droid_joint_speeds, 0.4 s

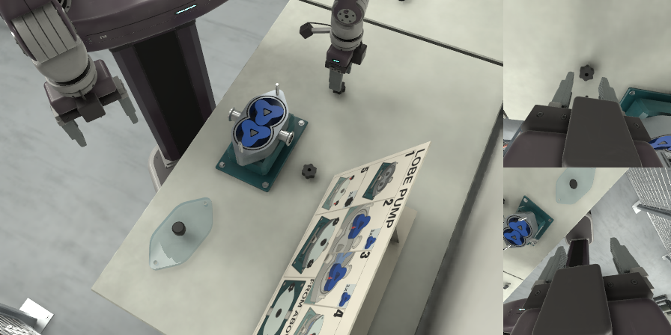R joints -10 14 7 131 0 28 5, 339 -140 301, 0 0 -100, 9 -100 0, 84. L joints 44 23 74 80 5 3 -9, 253 375 57, 0 0 -100, 64 -77 0, 49. Torso joints 893. Base. Camera 852 -23 943, -46 11 -88, 38 92 -8

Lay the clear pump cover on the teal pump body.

[-0.05, 0.63, 0.14, -0.48, -0.02, -0.29, -0.39, 0.38, 0.00, 0.00, 0.00, 0.00, 0.00, 0.00, 0.00, 0.48, 0.000, 0.000, 0.000, 0.000]
